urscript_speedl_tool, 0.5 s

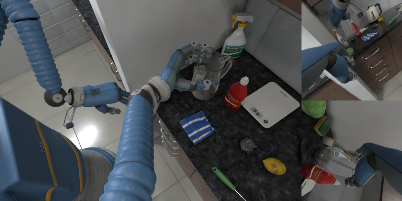R 164 615 458, 97 20 10, -10 -1 100, 92, tips 27 22 198, 37 141 200, 8 138 200, -21 140 194. L -228 832 423, 26 96 10, -90 28 -34, 34, tips 26 -45 198, 42 -105 200, 11 -104 199, -19 -64 106. Camera 865, -9 87 48, 99 10 0

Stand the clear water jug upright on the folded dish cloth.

speedl(in_tool([0.031, -0.181, -0.043, 0.00, 0.00, 0.00]), a=5) # right
rq_move(128) # right
set_thumb([0.000, 0.000, 0.000]) # right
set_index([0.000, 0.000, 0.000]) # right
set_middle([0.000, 0.000, 0.000]) # right
set_ring([0.000, 0.000, 0.000]) # right
speedl(in_tool([0.001, 0.000, 0.000, 0.00, 0.00, 0.00]), a=5) # left
rq_move(199) # left
set_thumb([0.000, 0.000, 0.000]) # left
set_index([0.000, 0.000, 0.000]) # left
set_middle([0.000, 0.000, 0.000]) # left
set_ring([0.000, 0.000, 0.000]) # left
